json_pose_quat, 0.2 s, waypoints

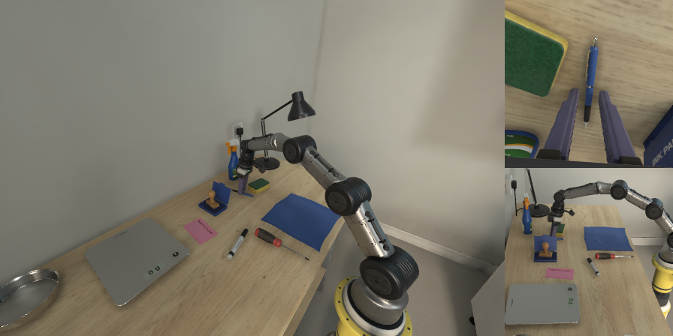R 599 -180 20, 17 3 -98, -17 99 0, 26. Camera 57 428 556, 55 -70 -45, -79 -62 0
{"arm": {"position": [0.599, -0.180, 0.020], "rotation": [0.086, -0.085, 0.993, 0.007], "gripper": 0.026}}

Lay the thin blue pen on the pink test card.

{"arm": {"position": [0.599, -0.180, 0.015], "rotation": [0.087, -0.085, 0.993, 0.005]}}
